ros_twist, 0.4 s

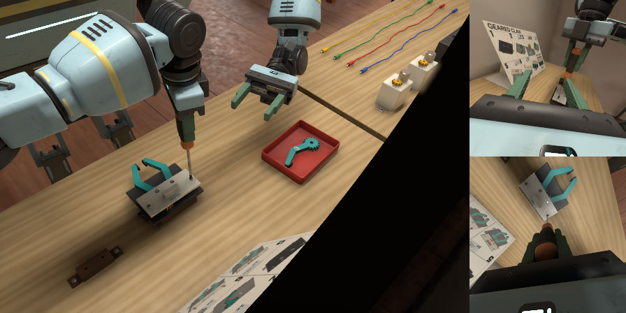R 375 124 205, 1 0 -100, -97 26 -1, 29. L 394 271 200, 42 -91 0, -91 -42 0, 66. Base. Camera 838 -115 688, -53 42 -74, 60 80 2

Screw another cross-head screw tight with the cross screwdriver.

right_twist: {linear: {x: 0.005, y: -0.003, z: 0.000}, angular: {x: 0.01, y: 0.01, z: -1.80}}
right_gripper: {position: 0.000}
left_twist: {linear: {x: 0.000, y: 0.000, z: 0.000}, angular: {x: 0.00, y: 0.00, z: 0.00}}
left_gripper: {position: 0.066}
cmd_vel: {linear: {x: 0.000, y: 0.000}, angular: {z: 0.000}}
